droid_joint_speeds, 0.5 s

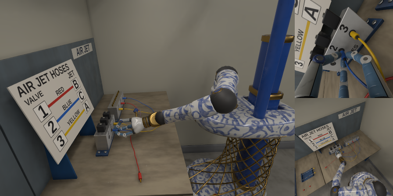R joints -72 86 -59 115 19 -45 -118, 660 143 61, 97 2 -25, -25 -1 -97, 12, tips 0 -15 146, 12 7 147, -10 6 148. Torso joints 507. Base. Camera 448 884 572, 5 -91 -41, -100 -3 -6

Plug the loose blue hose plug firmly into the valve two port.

[0.07, 0.00, -0.02, -0.10, -0.04, 0.04, 0.00, 0.78, 0.000, 0.057, -0.038, -0.061, -0.035, -0.061, 0.060, -0.035, -0.064, 0.000, -0.001, 0.000, 0.001]
